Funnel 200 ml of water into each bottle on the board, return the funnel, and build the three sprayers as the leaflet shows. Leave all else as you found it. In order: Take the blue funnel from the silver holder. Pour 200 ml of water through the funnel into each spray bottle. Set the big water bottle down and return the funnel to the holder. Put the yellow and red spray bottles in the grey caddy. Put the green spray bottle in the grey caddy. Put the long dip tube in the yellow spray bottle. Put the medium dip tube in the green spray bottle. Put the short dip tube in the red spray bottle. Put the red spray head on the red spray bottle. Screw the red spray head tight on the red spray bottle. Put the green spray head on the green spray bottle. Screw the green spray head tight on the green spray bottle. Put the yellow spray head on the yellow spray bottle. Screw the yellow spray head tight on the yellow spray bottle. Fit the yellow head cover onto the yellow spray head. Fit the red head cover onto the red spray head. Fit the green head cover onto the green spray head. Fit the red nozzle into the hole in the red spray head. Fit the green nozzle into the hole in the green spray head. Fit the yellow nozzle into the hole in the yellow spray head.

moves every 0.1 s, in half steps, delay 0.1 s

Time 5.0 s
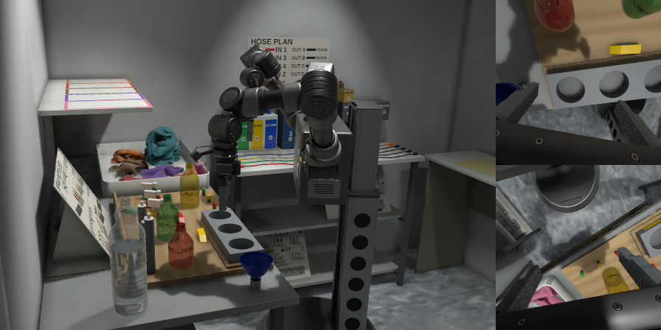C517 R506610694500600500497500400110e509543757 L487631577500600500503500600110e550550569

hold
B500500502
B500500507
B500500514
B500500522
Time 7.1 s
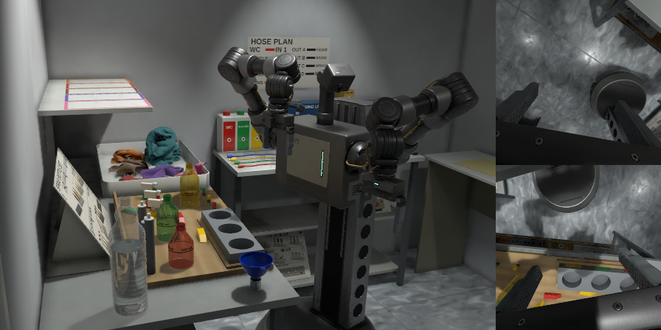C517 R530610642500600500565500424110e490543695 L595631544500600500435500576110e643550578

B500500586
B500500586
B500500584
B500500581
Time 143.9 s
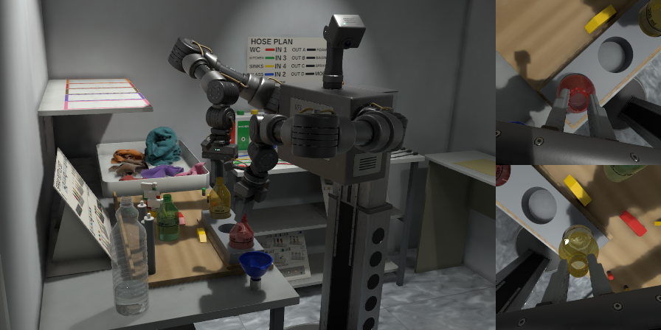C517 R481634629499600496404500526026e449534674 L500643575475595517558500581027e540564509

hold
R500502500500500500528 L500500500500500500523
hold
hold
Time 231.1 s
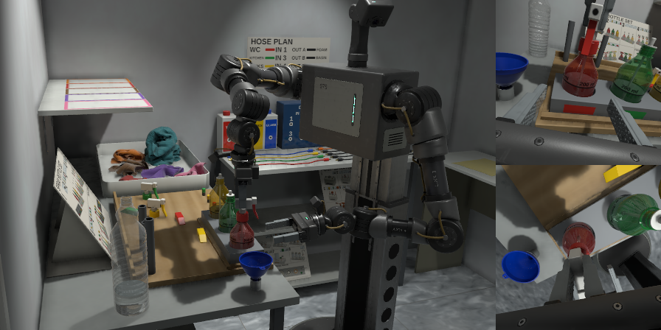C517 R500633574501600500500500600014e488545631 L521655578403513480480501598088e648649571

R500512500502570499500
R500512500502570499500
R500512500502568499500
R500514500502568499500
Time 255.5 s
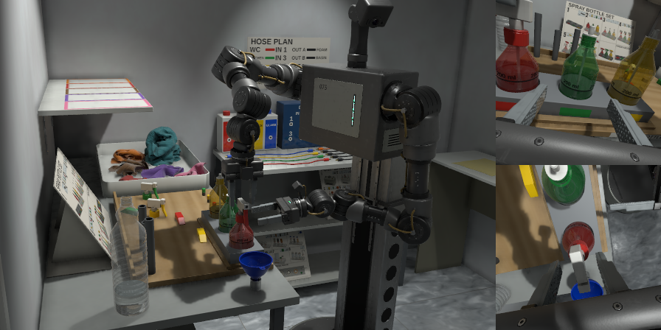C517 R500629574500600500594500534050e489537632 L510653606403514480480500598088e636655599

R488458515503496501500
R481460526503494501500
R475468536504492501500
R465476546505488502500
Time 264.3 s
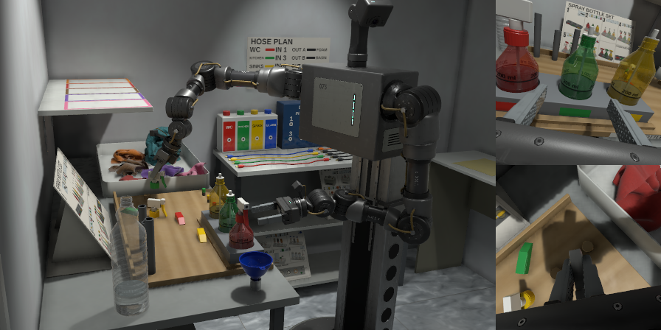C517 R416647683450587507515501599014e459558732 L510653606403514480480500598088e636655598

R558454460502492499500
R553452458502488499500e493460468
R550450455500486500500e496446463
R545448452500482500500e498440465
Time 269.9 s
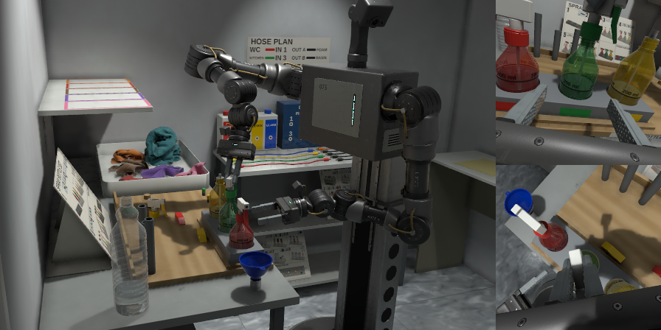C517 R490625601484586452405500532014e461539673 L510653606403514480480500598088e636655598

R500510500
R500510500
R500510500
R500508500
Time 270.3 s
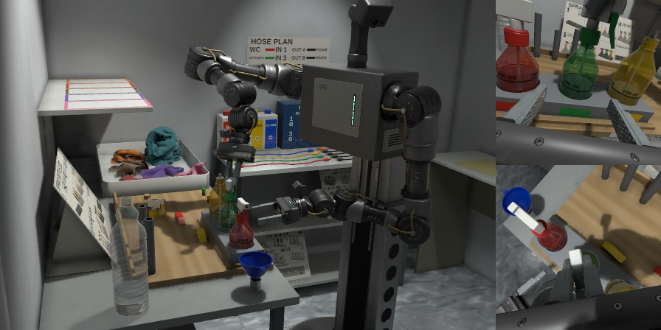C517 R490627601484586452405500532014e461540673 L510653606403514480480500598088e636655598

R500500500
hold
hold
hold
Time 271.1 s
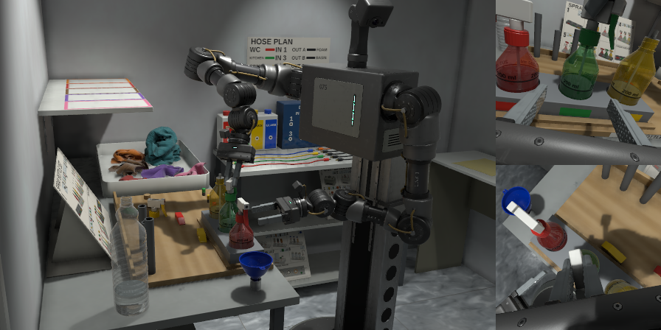C517 R490627601484586452405500532014e461541673 L511653606403514480480500598088e636655598

R500506500498510501500
R500506500500520500500
R500506500500524500500
R499506498499524498500
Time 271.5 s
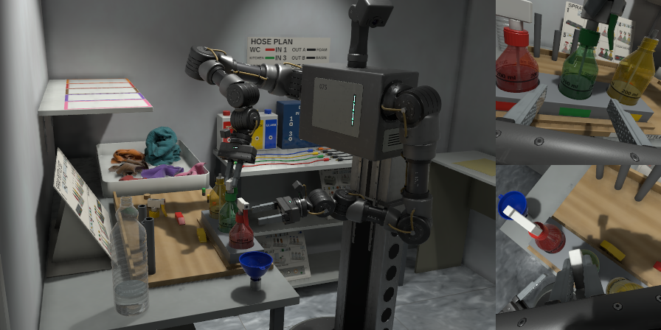C517 R490627601480586454408500540014e462540670 L511653606403514480480500598088e636655598

R498506501499526498500
R498506501499526498500
R498506501499526498500
R500506500500526500500
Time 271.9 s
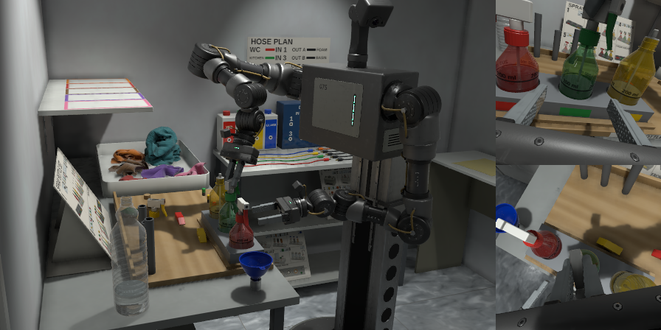C517 R490627601472586458416500555014e466537662 L511653606403514480480500598088e636655598

R500506500500526500500
R500506500500526500500
R498506501499526498500e524488466
R498506501499524498500e530478464
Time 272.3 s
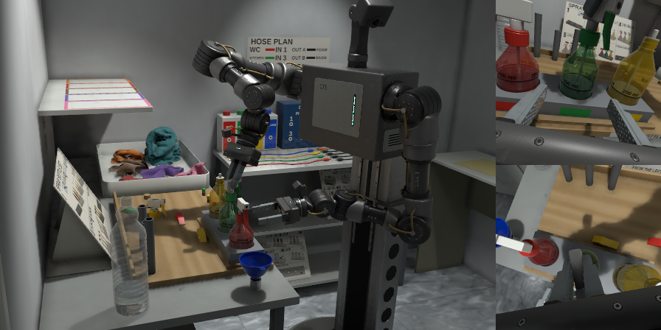C517 R490627601465586463427500569014e471535655 L511653606403514480480500598088e636655598

R500506500499524498500e535470462
R500506500500526500500e535478462
R500506500500526500500
R500506500499526498500
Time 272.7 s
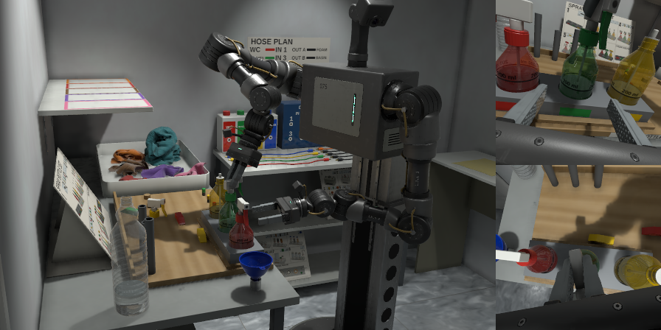C517 R490627601459586470440500580014e478529647 L511653606403514480480500598088e636654598

R498506501497526499500e530488470
R498506501497526499500e538478470
R500506500500526500500
R500506500500526500500
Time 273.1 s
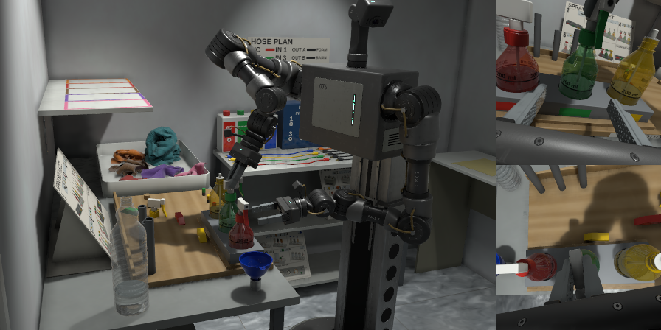C517 R490627601455586477455500589014e484526642 L511653606403514480480500598088e636655598

R499506503499524498500
R497508503497524499500
R499508503499526498500
R501508502500524500500e526496478
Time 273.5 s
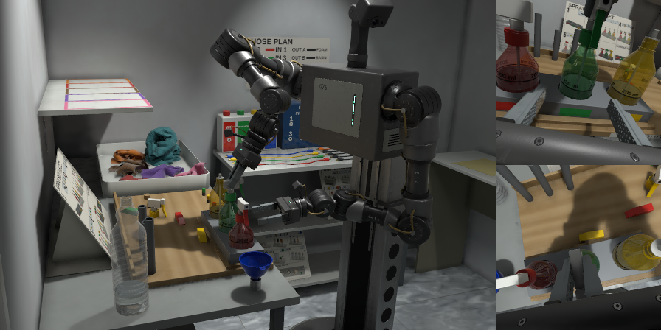C517 R490627602452586486473501596014e488526637 L511653606403514480480500598088e636655598

R500508500500516500500e522492484
hold
hold
hold
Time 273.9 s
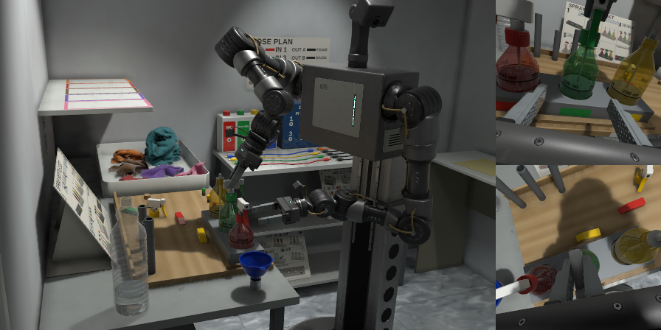C517 R490627602450586490480500598014e491524635 L511653606403514480480500598088e636655598

R498504501500500500540
R498502501501500497540 L497500499
R500502500503502484540 L493500498
R500504500505502471540 L489500498
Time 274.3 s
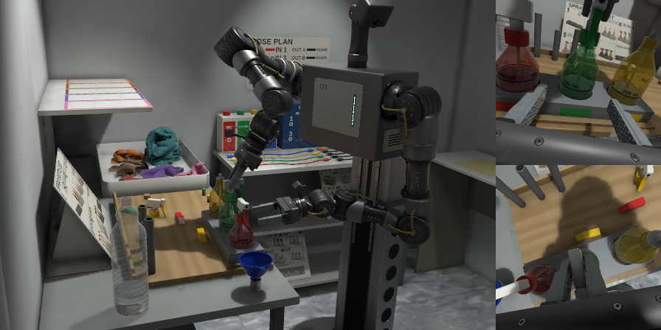C517 R490627602452587490480500598027e491524636 L510653606403514480480500598088e635655598

R501504502506500464540 L485502499
R501506502506498464540 L483502500
R504504501506500464535 L482500498
R506500498506500464500 L482498496
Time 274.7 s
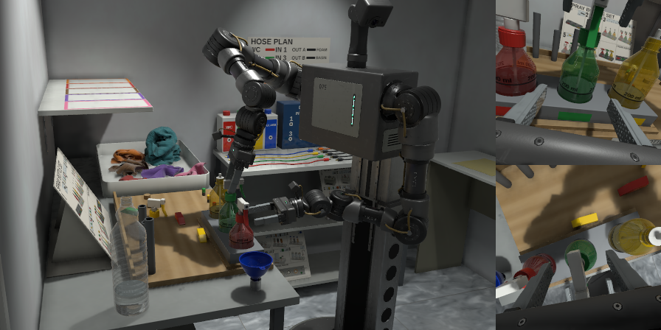C517 R490628602474596494480500598084e481525645 L507653605403514480480500598088e633655598

R504500499508500461500 L479498495
R503500501506492464500 L476500493
R501502502505456477500 L475502494
R501500502504416492500e505486502 L475502496
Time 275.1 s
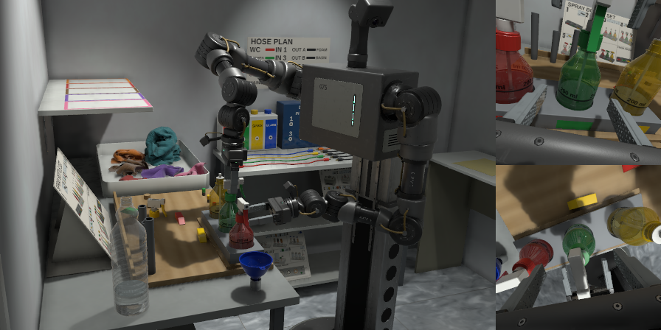C517 R491628602499600499476501597098e474529653 L503653604403514480480500598088e629655598

R502500499500394500500e514476493 L477500495
R504498499500390500500e514476493 L477500495
R500500500500390500500e513480493 L475500496
R498502501498390501500e515480495 L476502498
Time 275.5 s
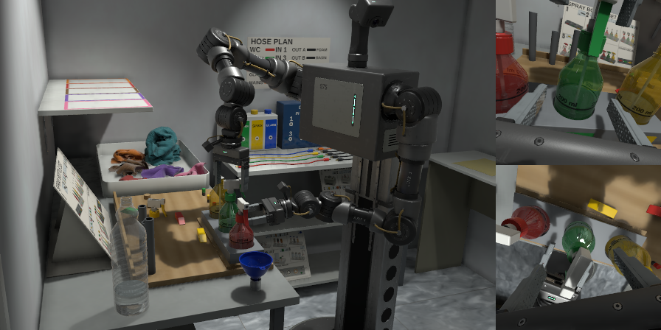C517 R491628602501600500417501556098e475526653 L498653603403514480480500598088e624655597

R498500501498388501500 L478502497
R500498500498388501500 L480502497
R502498499500388500500e502498499 L479500495
R500500500500388500500e499500498 L479500495
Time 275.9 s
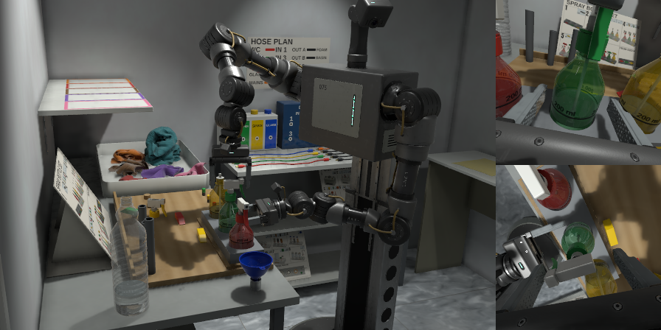C517 R491628602501600499402500481098e478522652 L493654603403514480480500598088e620656597

R498502501500390500500e494506502 L480502497
R497500499498390501500 L482500498
R502502499498388501500e502498499 L487500498
R502498499498388501500e500500500 L490498497
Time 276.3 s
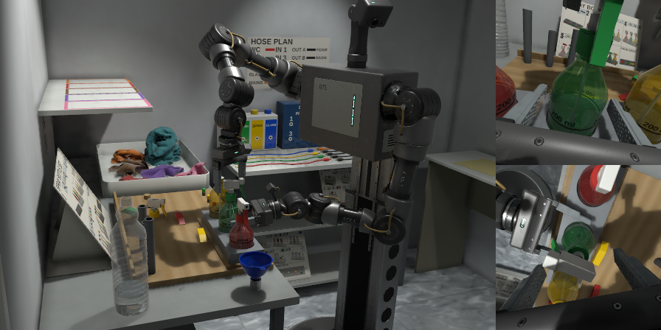C517 R490629602501600499444500417098e478522652 L489654602403514480480500598088e616655597

R503500501500388500500e502500499 L495498498
R500500500500396500500 L496500499
R500500500500432500500
R500500500500472500500
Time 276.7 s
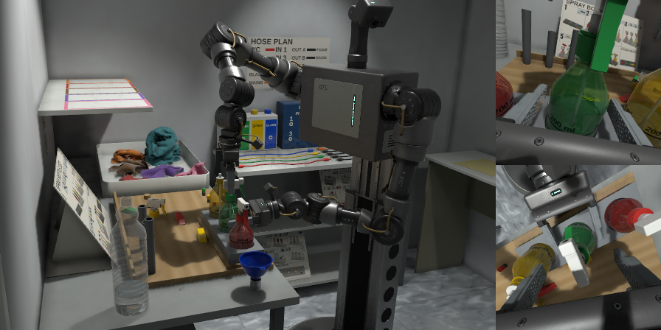C517 R491629602501600500514499401098e479521652 L488654601403514480480500598088e614655596

hold
R500500500500500500460 L500500500500500500496
R500500500500500500460
R500500500500500500460
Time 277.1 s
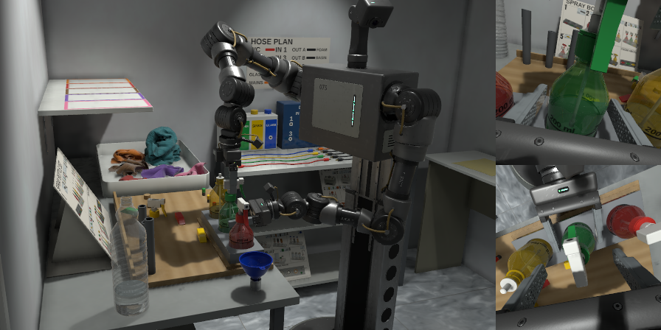C517 R491629602501600500520500402081e479521651 L488654601403514480480500598087e614655596

R500500500500500500460
R502498499500500500460 L502498499501500502496
R502500499500500500460
R500500500500500500463 L500500500500500500496
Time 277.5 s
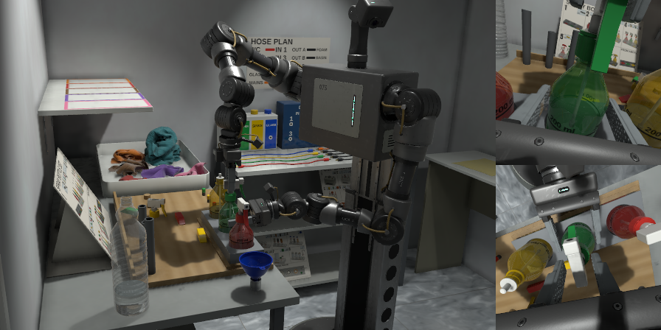C517 R491628602501600500520499402030e479521651 L488654601403514480480500598080e614655596

hold
L500500500500500500496
hold
L500500500500500500496
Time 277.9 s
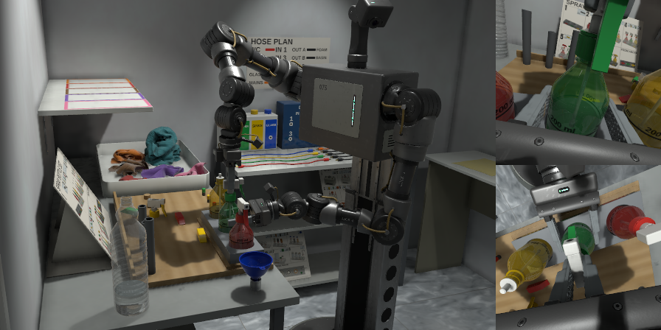C517 R491629602501600500520499402014e479521651 L488654601403514480480500598072e614655596

hold
hold
hold
R500500500501516502500 L500500500500500500496
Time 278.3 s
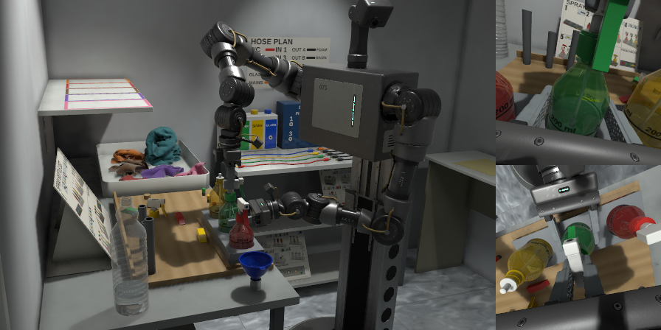C517 R491629602501600500520500402014e479521651 L488654601403514480480500598071e614655596

R500504500501546502500
R500506500500568500500
R500508500500576500500
R500508500500576500500
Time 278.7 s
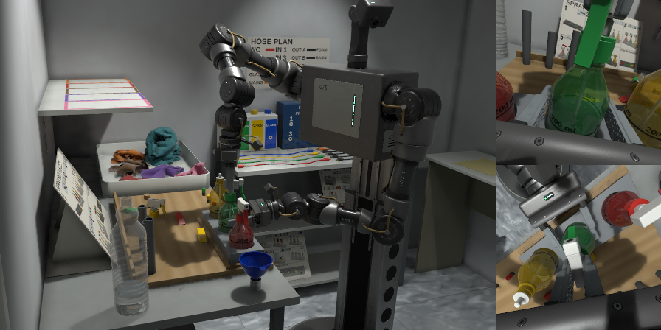C517 R491629602501600500487500401014e478522652 L488654601403514481480500598070e614655596

R500506500500576500500
R500506500500576500500
R500506500502576499500
R500506500502578499500
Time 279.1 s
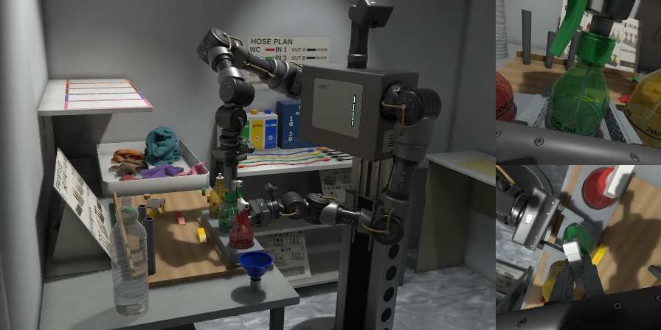C517 R491629602500600499434500425014e475526653 L488654601403514481480500598070e614655596

R500506500502578499500
R501506502500578500500
R501506502499576498500
R500506500501576497500
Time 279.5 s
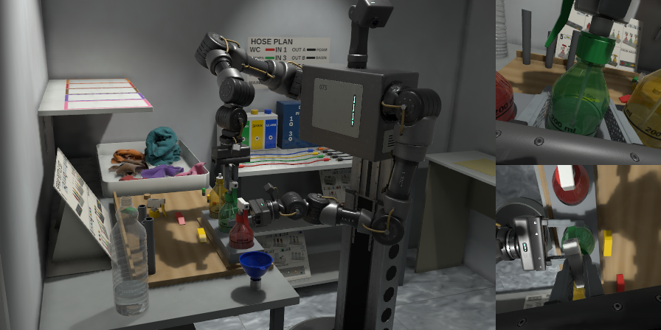C517 R491629602500600499407499464014e474529654 L488654601403514481480500598070e614655596

R502506499501578497500 L500500500
R502506499501578497500
R503506501501576497500
R502506499501576497500
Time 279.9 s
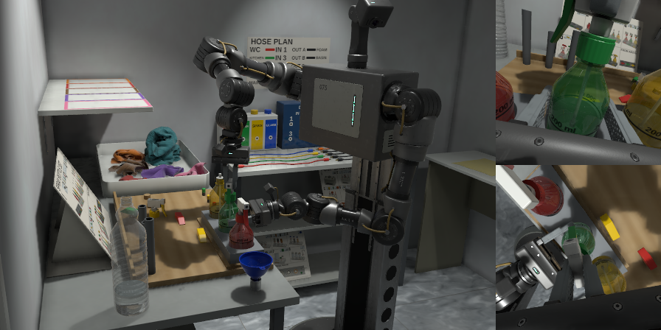C517 R491629602500600499401500516014e472532654 L488654601403514481480500598070e614655596

R502506499501578497500
R502506499501578497500
R502508499499576498500
R502506499499576498500
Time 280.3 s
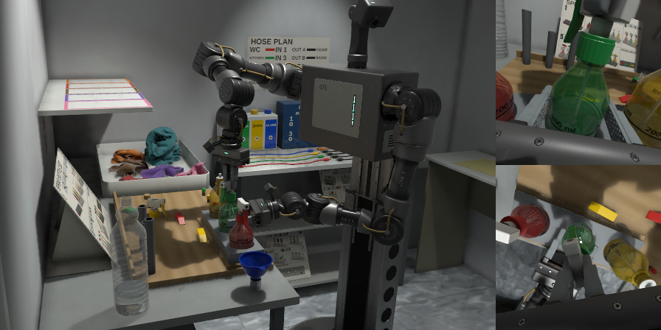C517 R491629602499600500423500564014e471536654 L488654601403514481480500598070e614655596

R502506499499576496500
R502506499499578496500
R502506499499578496500
R502506499499576496500 L500500500500500500500
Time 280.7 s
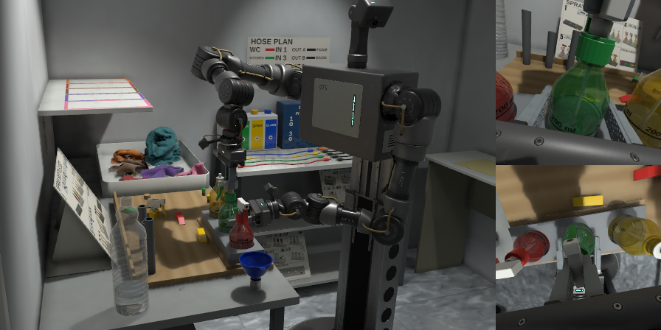C517 R491629602499600500467500594014e469539655 L488654601403514481480500598070e614655596

R502506499499576496500
R502506499499578496500
R502506499499576496500
R502506499499576496500
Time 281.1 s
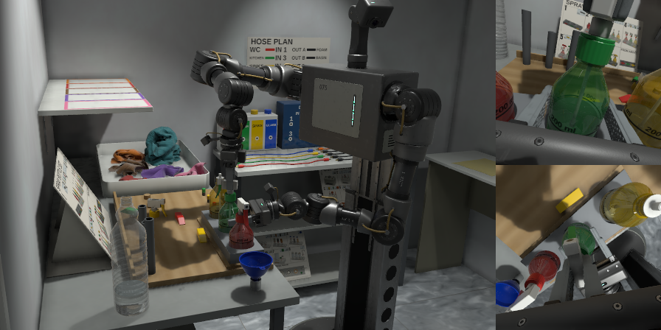C517 R491629602499600500520500598014e468542655 L488654601403514481480500598070e614655596

R502506499499576496500
R502506499499576498500
R502508499499578498500
R501506497497578499500
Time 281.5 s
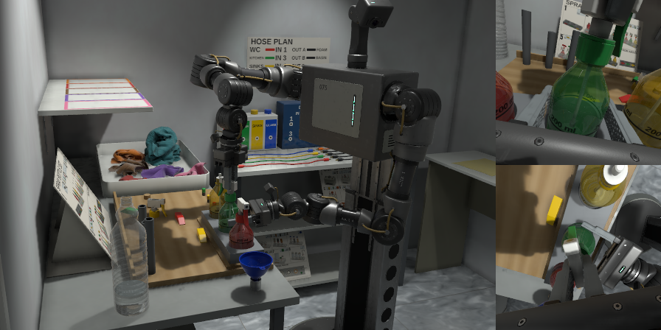C517 R491629602499600501566500575014e468545655 L488654601403514481480500598070e614655596

R502506499497578497500
R501506497497576497500
R501506497497576499500
R501506497497576499500
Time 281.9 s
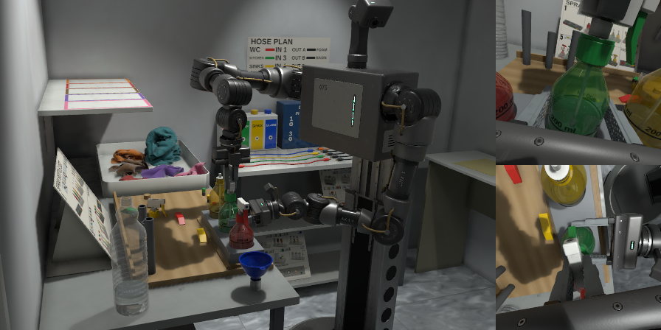C517 R491629602500600501597500523014e467549655 L488654601403514481480500598070e614655596

R501506497497576499500
R499506498497576499500
R502506499497578499500
R502506499497576499500
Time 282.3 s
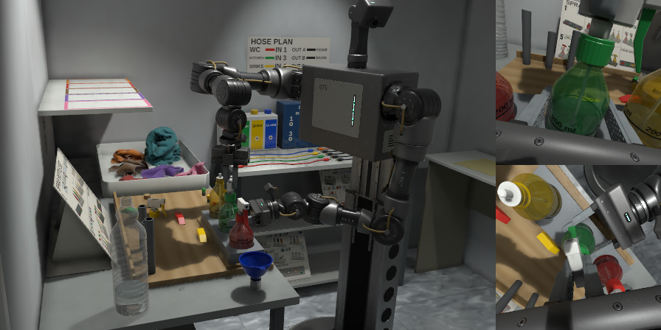C517 R491629602500600501597500477014e467551655 L488654601403514481480500598070e614655596

R501506497497576499500
R499506498497560499500
R499506498498532501500
hold
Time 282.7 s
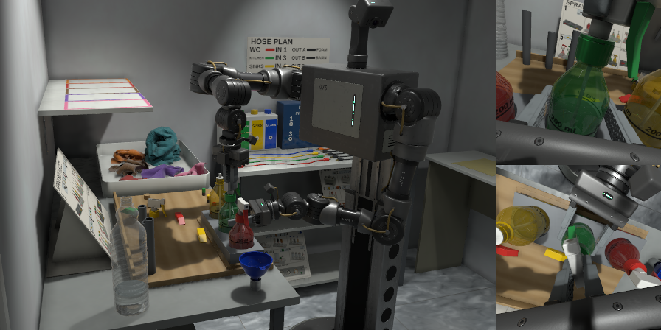C517 R491629602501600500577500436014e467551655 L488654601403514481480500598070e614655596

hold
hold
R500502500498500501540e498488505
R500498500498492501540e501472504
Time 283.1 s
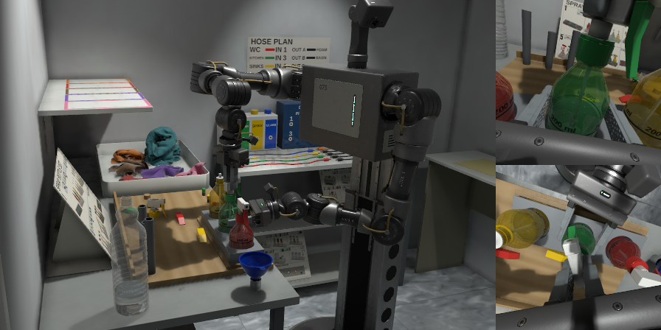C517 R491629602501600500576500435014e467550655 L488654601403514481480500598070e614655596

R500496500498456501540e509440501
R502496499498416501540e516424498
R500494500498394501540e516438498
R500496500498388501540e510464499
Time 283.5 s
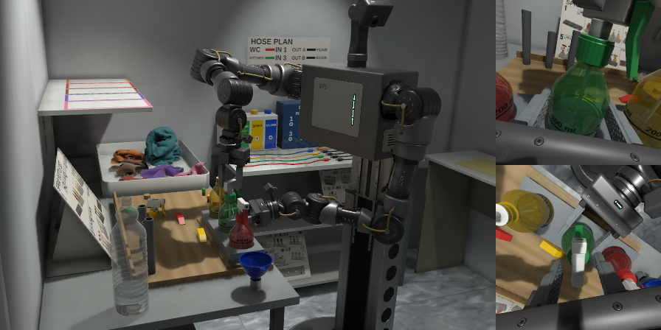C517 R491629602500600500595500468053e469541655 L488654601403514481480500598070e615654596

R500496500500388500538e508476499
R500498500500390500500e508478497
R500498500500388500500e508480499
R500494500498388501500e504486501
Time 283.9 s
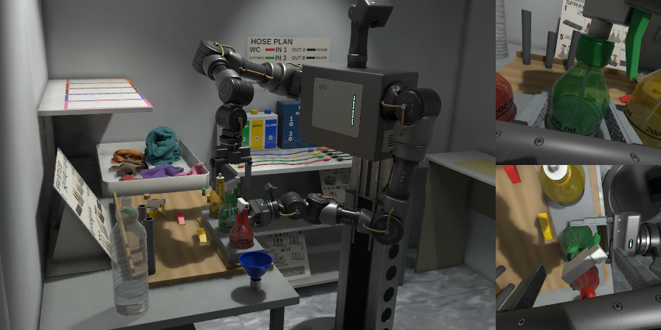C517 R491628602501600500590500544098e471535655 L488654601403514481480500598070e614655596

R503498501500388500500
R500498500500390500500
R500500500498390501500
R500500500498390501500
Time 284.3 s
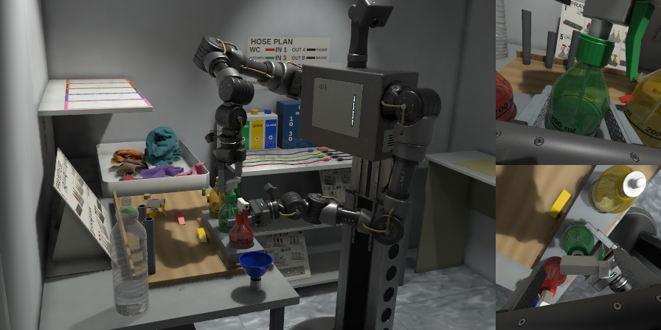C517 R491628602501600500532500595098e472532655 L488654601403514481480500598070e614655596

R501500502498388501500e511476496
R500498500500388500500
R500498500500388500500
R500500500498396501500
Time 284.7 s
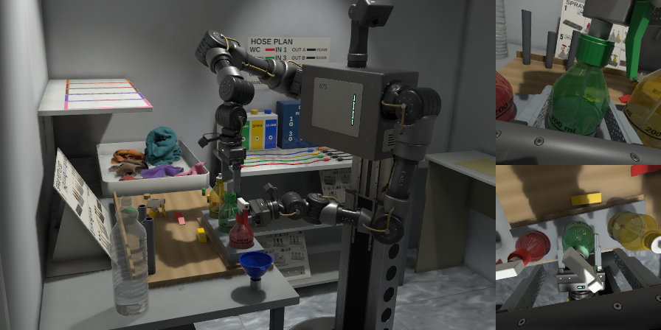C517 R491628602501600500456500590098e474527654 L488654601403514481480500598070e615654596

R500500500498432501500
R500500500500472500500
hold
R500500500500500500460
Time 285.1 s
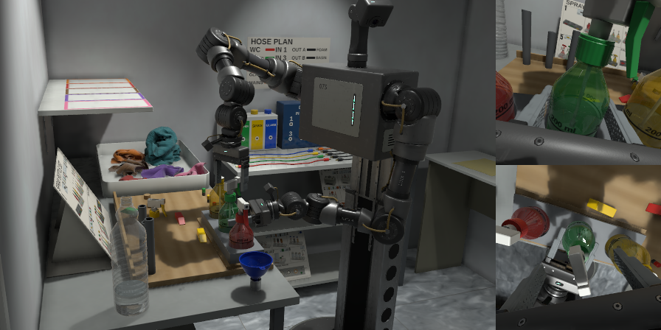C517 R491628602501600500424501565098e475526653 L488654601403514481480500598070e615655596

R500500500500502500460
R500500500500502500460
R500500500500500500460
R500500500500500500460
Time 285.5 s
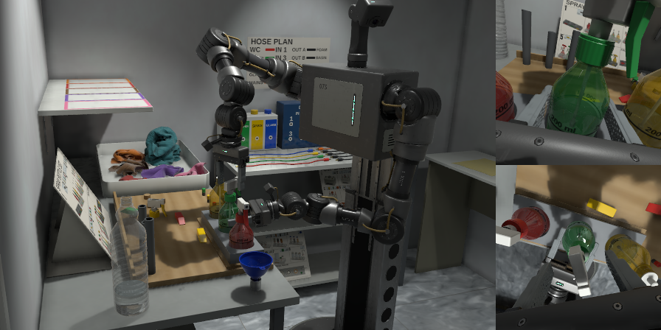C517 R491628602501600500424501565061e475526653 L488654601403514481480500598070e615655596

R500500500500500500460
R500500500500500500460
R500500500500500500468
hold
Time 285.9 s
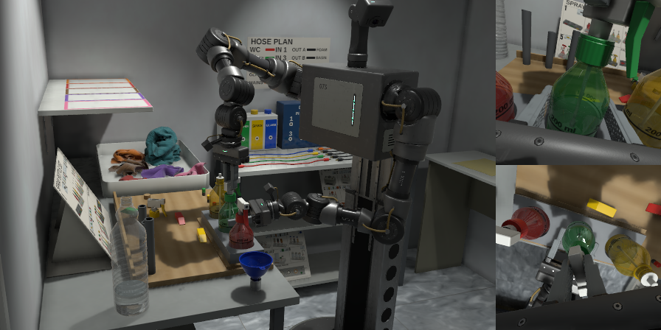C517 R491628602501600500424501565014e475526653 L488654601403514481480500598070e615655596

hold
hold
hold
R500500500500514500500
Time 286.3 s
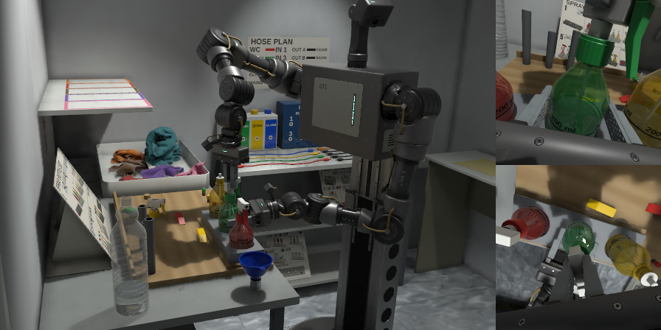C517 R491628602501600500424501565014e475526653 L488654601403514481480500598070e615655596

R500504500500540500500
R500506500500560500500
R500508500500568500500
R500508500500568500500
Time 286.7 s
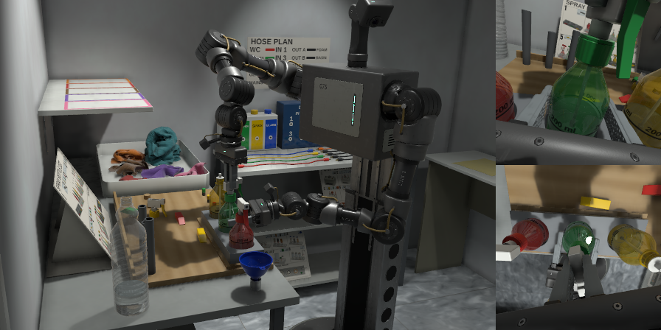C517 R491628602501600500446501584014e474527654 L488654601403514481480500598070e614654596

R500506500500568500500
R500506500500570500500
R500506500500570500500
R500506500500568500500
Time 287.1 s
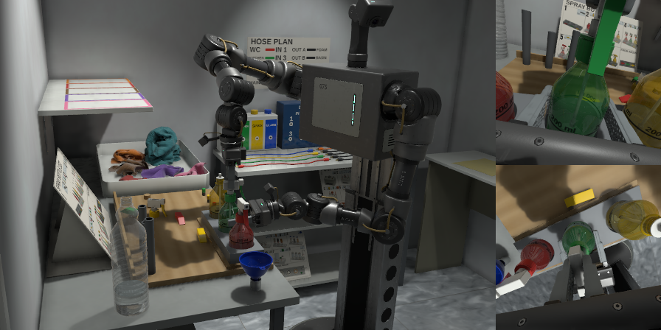C517 R491628602500600499491501600014e472530654 L488654601403514481480500598070e615655596

R501506502502568499500
R501506502502570499500
R501506502502570499500
R501506502501568497500
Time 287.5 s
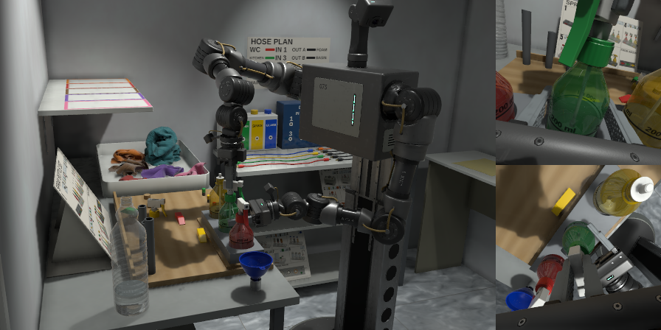C517 R491628602500600499538501592014e471534655 L488654601403514481480500598070e615655596

R501506502501568497500
R501506502501570497500
R501506502501568497500
R501506502501568497500
